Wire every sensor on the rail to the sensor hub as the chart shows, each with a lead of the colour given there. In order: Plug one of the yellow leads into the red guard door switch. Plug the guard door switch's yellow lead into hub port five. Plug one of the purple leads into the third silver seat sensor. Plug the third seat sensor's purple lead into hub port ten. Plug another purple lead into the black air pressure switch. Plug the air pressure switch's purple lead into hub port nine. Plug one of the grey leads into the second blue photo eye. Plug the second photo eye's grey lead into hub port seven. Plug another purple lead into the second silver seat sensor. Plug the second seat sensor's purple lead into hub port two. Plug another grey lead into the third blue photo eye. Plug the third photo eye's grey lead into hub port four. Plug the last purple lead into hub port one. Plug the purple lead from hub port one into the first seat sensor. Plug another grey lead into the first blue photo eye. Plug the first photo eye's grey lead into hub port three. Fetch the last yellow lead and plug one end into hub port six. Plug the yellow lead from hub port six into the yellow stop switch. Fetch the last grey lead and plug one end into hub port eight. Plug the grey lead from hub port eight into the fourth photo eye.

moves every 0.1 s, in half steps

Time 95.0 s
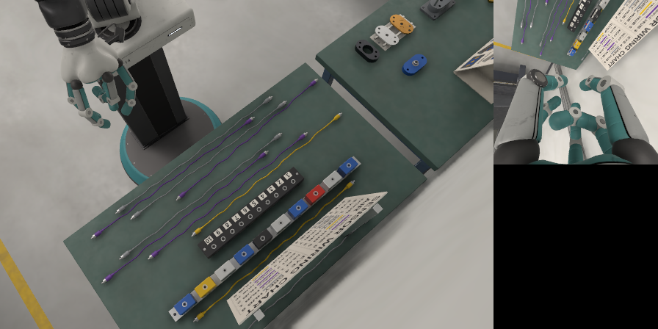C570 R431662336514587452526450417037t500466646i523492647m487483593r485520647l467489646e393618463

E500492
E499471
E498447
E498434
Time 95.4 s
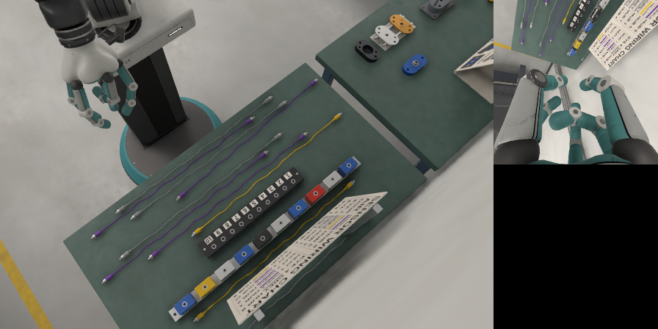C570 R431662336514587452526450417037t500466646i523492647m487483593r485520647l467489646e393618463

E499444
hold
hold
hold
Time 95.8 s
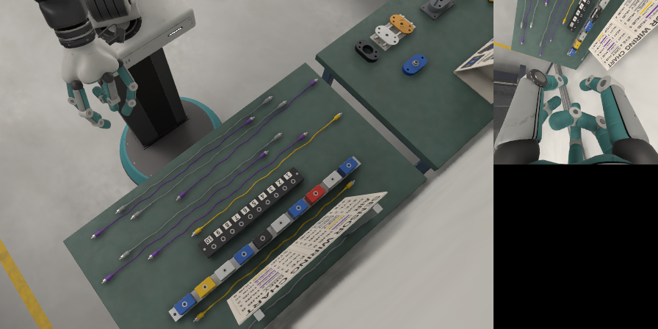C570 R431662336514587452526450417037t500466646i523492647m487483593r485520647l467489646e393618463

hold
hold
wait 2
Rt500508503i493502500r504494500l507502501
Rt500512501
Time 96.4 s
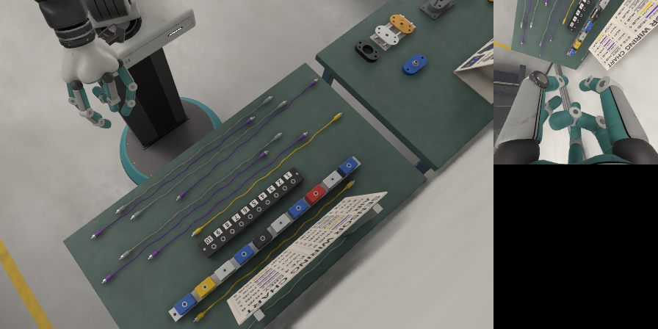C570 R431662336514587452526450417033t500469648i520493647m487483593r487518647l470490647e393618463

Rt500521493r504494500l508503500
Rt500527484i494502500r504495499l506502499
Rt500525484
Rt500520486i497501500
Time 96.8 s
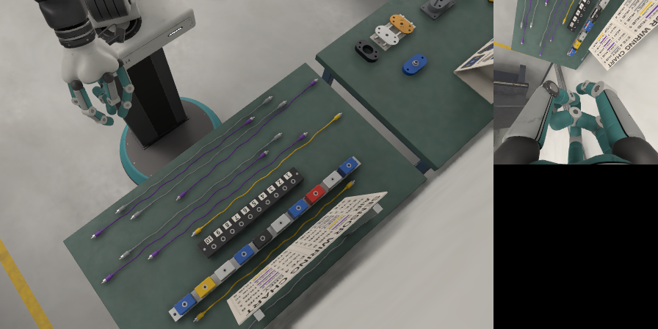C570 R431662336514587452526450417008t500500633i514495647m487483593r491512646l476492647e393618463

Rt500516488
Rt500515487
Rt500514487
Rt500514486
